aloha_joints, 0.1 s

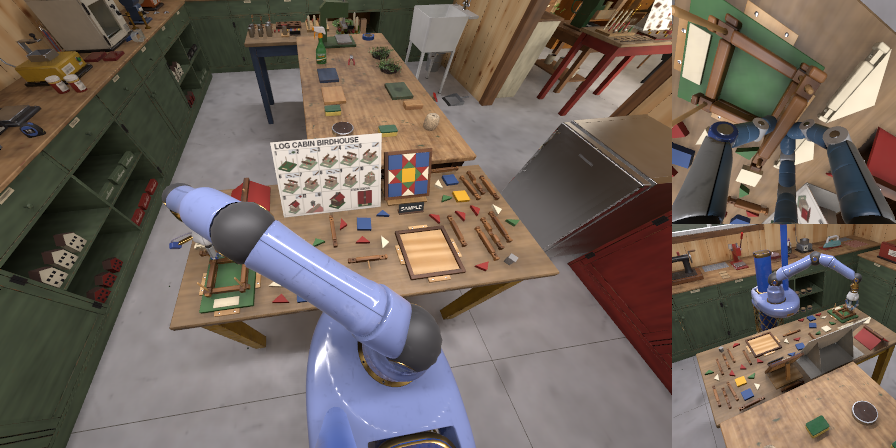R joints -60 56 -16 64 16 63 43, 424 468 101, -2 0 -100, 100 0 -2, 9, tips 0 -17 145, 5 8 142, -5 8 142. Torso joints 594. Base. Head -8 55. Camera 11 141 767, 57 -8 -82, -14 -99 0
[-1.048, 0.974, -0.281, 1.123, 0.278, 1.095, 0.758, 0.06, 0.000, -0.017, 0.145, 0.005, 0.008, 0.142, -0.005, 0.008, 0.142, 0.594, 0.000, 0.000, 0.000, -0.140, 0.961]

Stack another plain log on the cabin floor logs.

[-1.043, 1.015, -0.270, 1.132, 0.284, 1.045, 0.753, 0.14, 0.000, 0.011, 0.127, -0.018, -0.010, 0.120, 0.019, -0.010, 0.120, 0.594, 0.000, 0.000, 0.000, -0.141, 0.960]
